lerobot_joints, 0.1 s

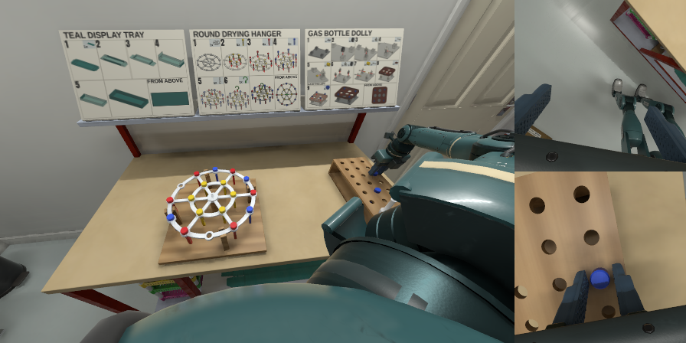R joints 110 100 -133 52 107 -58 -21, 222 -787 924, 18 -11 -98, -51 -86 0, 29. L joints -23 116 27 103 114 -86 24, 406 398 1162, 0 0 -100, 0 -100 0, 110. Torso joints 480. Base. Head -37 42. Camera 96 -51 1415, 59 -45 -67, -61 -79 0
{"right_j1.pos": 109.7, "right_j2.pos": 100.2, "right_j3.pos": -132.9, "right_j4.pos": 51.6, "right_j5.pos": 106.7, "right_j6.pos": -58.2, "right_j7.pos": -20.8, "right_grip.pos": 27, "left_j1.pos": -23.3, "left_j2.pos": 116.4, "left_j3.pos": 27.3, "left_j4.pos": 103.2, "left_j5.pos": 113.8, "left_j6.pos": -86.1, "left_j7.pos": 24.0, "left_grip.pos": 100, "t1.pos": 480.1, "forward.pos": 0.0, "left.pos": 0.0, "turn_left.pos": 0.0, "pan.pos": -37.4, "tilt.pos": 41.7}

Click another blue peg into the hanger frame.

{"right_j1.pos": 109.7, "right_j2.pos": 100.0, "right_j3.pos": -133.2, "right_j4.pos": 51.3, "right_j5.pos": 107.0, "right_j6.pos": -58.1, "right_j7.pos": -21.0, "right_grip.pos": 0, "left_j1.pos": -23.3, "left_j2.pos": 116.4, "left_j3.pos": 27.4, "left_j4.pos": 103.2, "left_j5.pos": 113.8, "left_j6.pos": -86.1, "left_j7.pos": 24.0, "left_grip.pos": 100, "t1.pos": 480.0, "forward.pos": 0.2, "left.pos": 0.1, "turn_left.pos": 0.0, "pan.pos": -37.4, "tilt.pos": 41.7}
